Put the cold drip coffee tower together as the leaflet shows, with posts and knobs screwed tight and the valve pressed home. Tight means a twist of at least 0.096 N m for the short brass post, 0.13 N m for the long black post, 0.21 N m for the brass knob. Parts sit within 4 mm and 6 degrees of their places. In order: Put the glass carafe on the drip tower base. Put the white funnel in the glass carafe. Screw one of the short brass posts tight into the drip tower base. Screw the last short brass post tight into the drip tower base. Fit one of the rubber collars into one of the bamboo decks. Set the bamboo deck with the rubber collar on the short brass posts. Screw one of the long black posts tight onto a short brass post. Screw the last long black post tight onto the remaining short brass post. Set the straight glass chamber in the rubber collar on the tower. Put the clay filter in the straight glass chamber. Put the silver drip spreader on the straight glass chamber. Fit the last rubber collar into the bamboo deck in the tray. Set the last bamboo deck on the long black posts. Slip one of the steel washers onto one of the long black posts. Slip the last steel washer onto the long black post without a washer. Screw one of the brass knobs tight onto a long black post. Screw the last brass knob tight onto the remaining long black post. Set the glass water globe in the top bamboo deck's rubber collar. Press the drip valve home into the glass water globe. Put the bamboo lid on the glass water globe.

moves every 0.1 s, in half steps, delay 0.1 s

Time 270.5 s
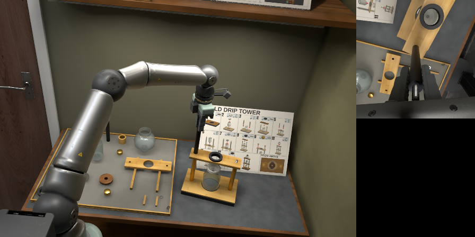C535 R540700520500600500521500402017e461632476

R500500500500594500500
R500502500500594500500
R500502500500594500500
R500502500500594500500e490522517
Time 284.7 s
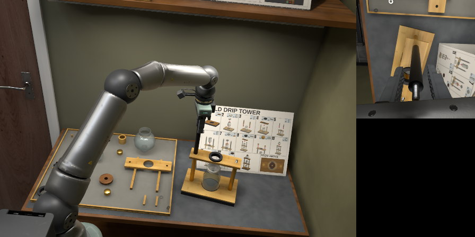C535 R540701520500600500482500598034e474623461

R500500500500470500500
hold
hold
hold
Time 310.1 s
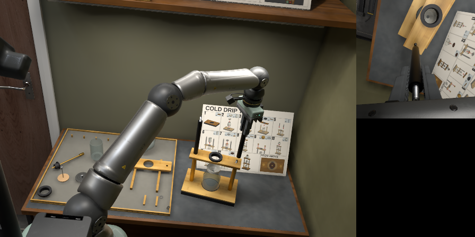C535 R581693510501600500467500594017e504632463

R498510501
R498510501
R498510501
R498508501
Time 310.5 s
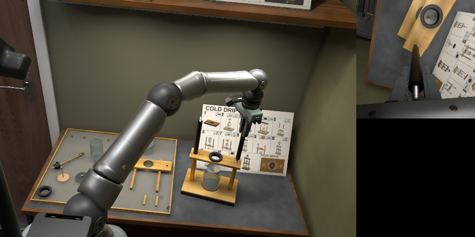C535 R581696510501600500467500594017e503632463

R499508498
R499508498
R500508500
hold
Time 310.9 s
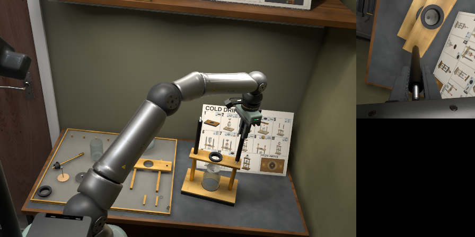C535 R580698510501600500467500594017e503632463

R500502500
R500500500
hold
hold
R500502500
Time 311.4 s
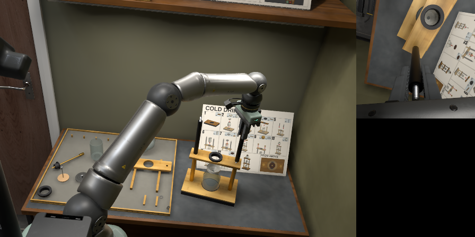C535 R580698510501600500467500594017e503632464

R500506500
hold
hold
hold
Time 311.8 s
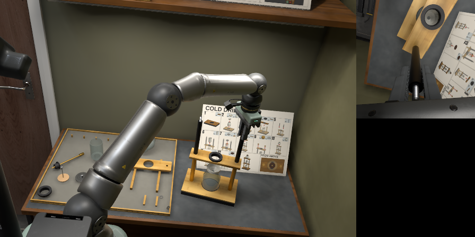C535 R580699510501600500467500594017e503633464

hold
R500502500
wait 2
R499502502502518499500
R499502502502538499500
R501502502502558499500
R501502502502576499500e489508515
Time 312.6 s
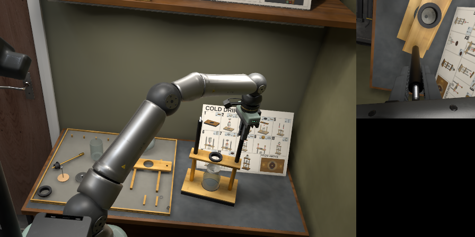C535 R580699510501600500480500598017e503633464

R501502502502584499500
R501502502500584500500
R501502502500584500500
R501502502500584500500
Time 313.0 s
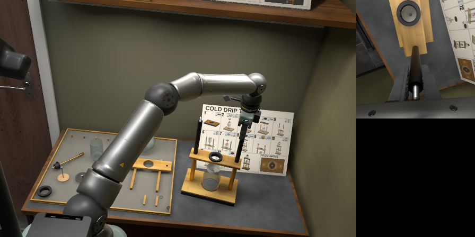C535 R580699510501600500539500592017e501635467

R500504500502584499500
R500504500502584499500e492510517
R501504502500584500500
R500504500500584500500
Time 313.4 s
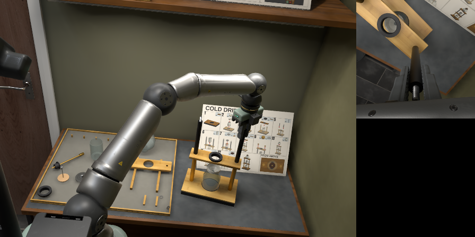C535 R581699510501600500587499550017e500636469

R500502500500584500500
R500502500500584500500
R500502500500584500500e493514514
R500502500502584501500
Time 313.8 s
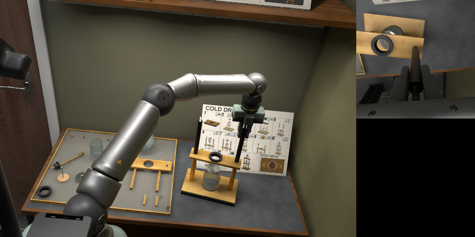C535 R581699511501600500599499488017e499639472

R500502500502584499500
R499502498500580500500
R500502500500566500500
R498502501500548500500e495510512
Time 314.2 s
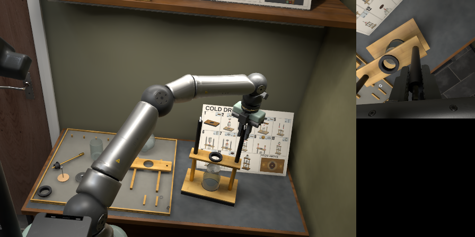C535 R581699511500600500573500431017e498641474

R498502501500526500500
hold
hold
R498502501500516500500
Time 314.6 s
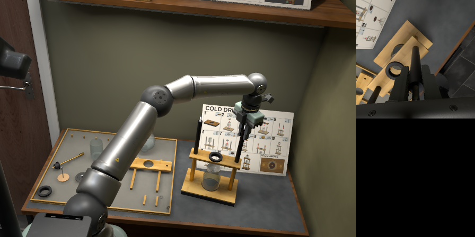C535 R581699510500600500555500417017e497642475

R498502501502538499500
R498504501502558501500
R498504501501574502500
R498504501501582502500e495514512
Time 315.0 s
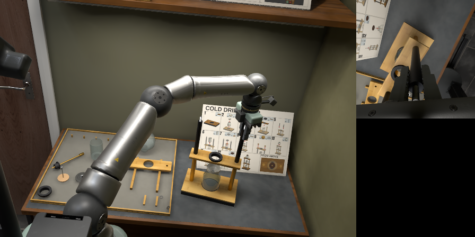C535 R581699510500600500531500405017e497643476

R498504499502584501500
R498504499502584501500
R498504501501584502500
R498504501501584502500e496516509
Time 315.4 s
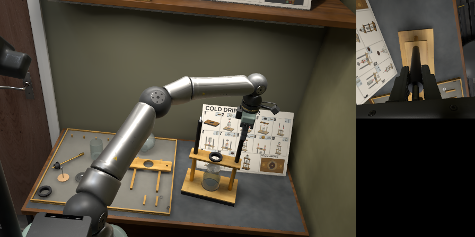C535 R582699510500600501468501405017e496645478

R496504501502584501500
R496504501502584499500
R498504501500584500500
R498504501502584499500e498516509
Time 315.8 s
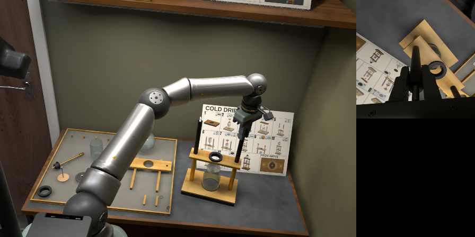C535 R581699510500600501422501437017e496647479

R498504501502584499500
R499504502502584499500
R499504502502584499500
R499504502502584501500
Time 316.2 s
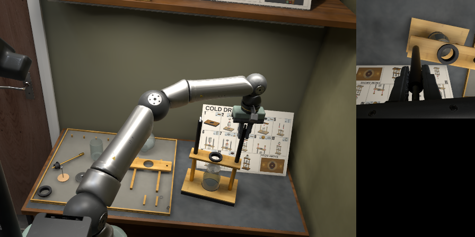C535 R581699509501600501400501504017e495650481

R499504502502580501500e496514509
R499504502500566500500
R499504502500548500500
R498504501500526500500
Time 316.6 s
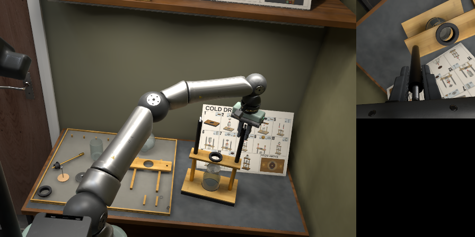C535 R581700510501600501419500559017e495652482

hold
hold
R498504501500498500517
hold
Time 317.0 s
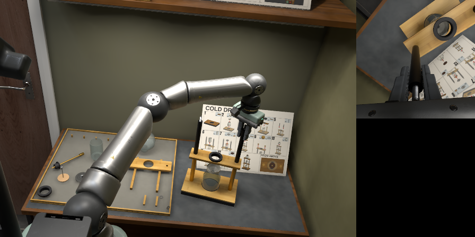C535 R581700510501600501426500568017e495652482

hold
hold
R502500499500496500500
R502500499500478500500
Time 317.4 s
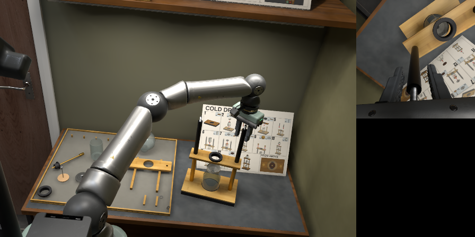C535 R580700510501600501426500567034e494653483

R502500499500456500500
R500500500500430500500
R501500502500410500500e503492495
R501498502500402500500
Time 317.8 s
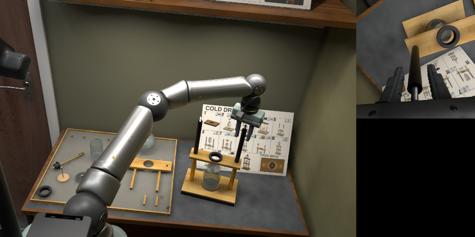C535 R581700510501600501408500540034e495651482

R502500499500400500500
R502500499500400500500e502490493
R500500500499400498500
R501500502499400498500
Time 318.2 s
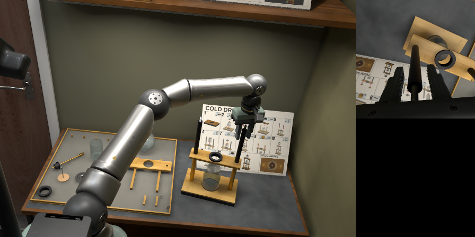C535 R581700510500600501403500475034e496649480

R500498500498400501500e504490491
R502500499498400501500
R500500500500400500500
R499498498500400500500e502488491
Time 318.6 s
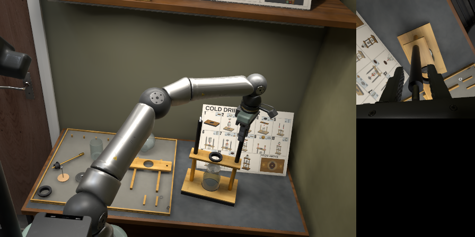C535 R581700510500600500456500410034e496646478

R500500500500400500500
R501502502500400500500
R499498498499400498500
R500500500499400498500e502490491
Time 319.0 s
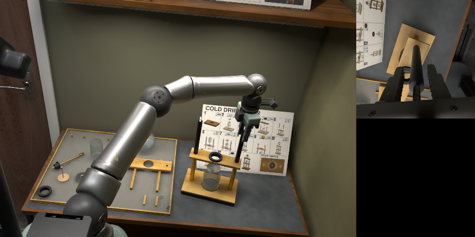C535 R581700510500600501531501405034e497643476

R501500502500400500500
R502500499498400501500
R499498498499400498500e504488491
R498500501500400500500
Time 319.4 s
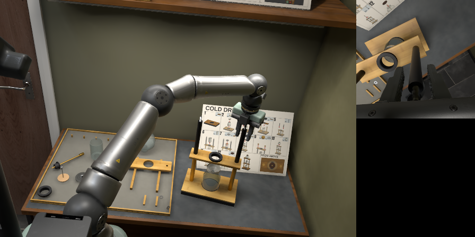C535 R581700510500600500588500453034e498640473

R498500501500400500500
R502500499500400500500
R500500500499400498500e504490491
R501500502499400498500
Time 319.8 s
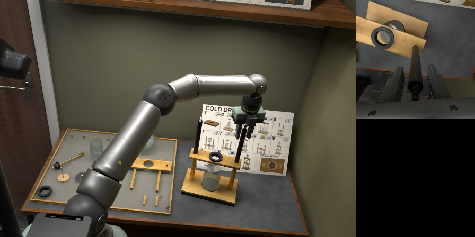C535 R581700510500600500596500527034e500637470

R500500500500400500500
R501500498500400500500
R500500500499400498500e506490490
R499500502499400498500
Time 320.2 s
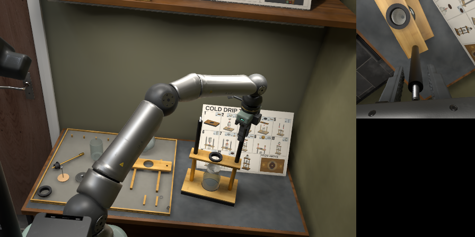C535 R581700510500600500558500581034e501635467

R498500501500404500500
R501500498500422500500
R502500499500444500500
R501500502500470500500
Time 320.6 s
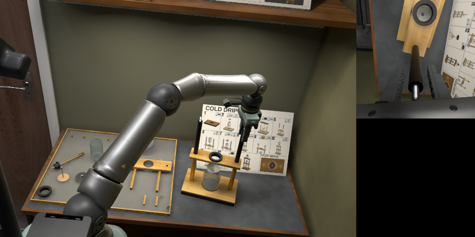C535 R581700510501600501489500599034e503633464

R500500500500490500500
hold
hold
R500500500500500500466
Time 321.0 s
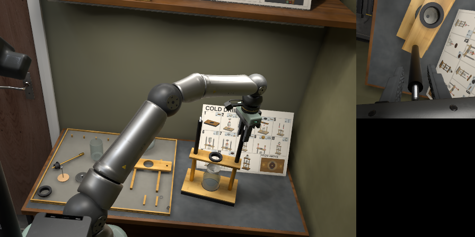C535 R581700510501600500469500595034e503633464

hold
hold
hold
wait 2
R500500500500520500500
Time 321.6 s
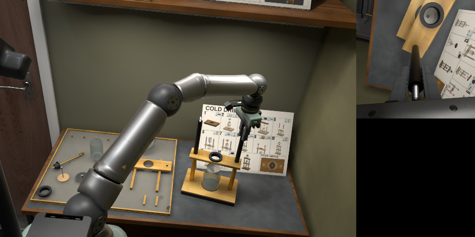C535 R581700510501600500469500595017e503633464

R500500500500544500500e493506512
R500500500500568500500
R500500500500584500500
R500500500500592500500
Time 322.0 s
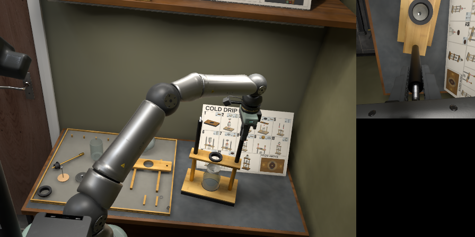C535 R581700510501600500508500600017e502634466

R499500502500594500500
R499500502502594499500e490512517
R500500500502594501500
R501500502502594501500
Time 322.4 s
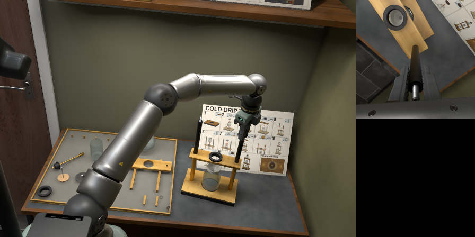C535 R581700510501600500572500570017e500636468

R501500502502594499500
R499500502502594499500
R501500502502594499500e492510517
R501500502502594499500
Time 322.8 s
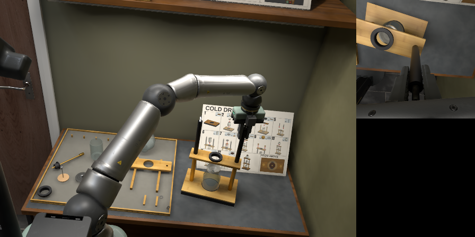C535 R581700510500600500600500505017e499638471

R501500502502594499500
R500500500502594499500
R500500500502590499500e493514512
R500500500502574499500
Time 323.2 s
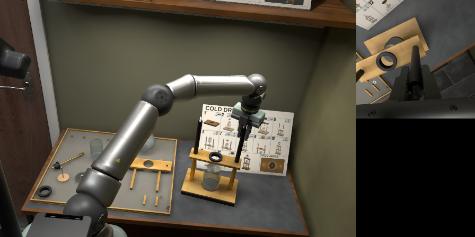C535 R581700510500600500579500438017e498640474

R501500502500554500500
R500500500500528500500
hold
hold
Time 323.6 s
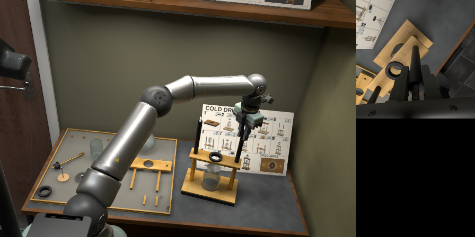C535 R581700510500600500554500416017e497642475

R500500500500500500500
R500500500500504500500
R501500502500520500500
R501500502500540500500
R500500500502566499500
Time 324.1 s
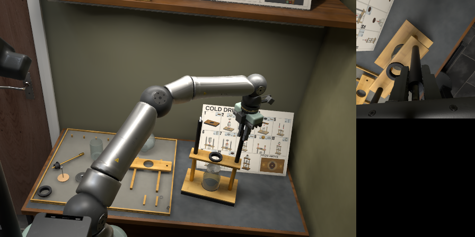C535 R581700510500600500548500412017e497643475

R500500500502584499500e493512512
R501500502502592499500
R501500502500594500500
R500500500502594499500
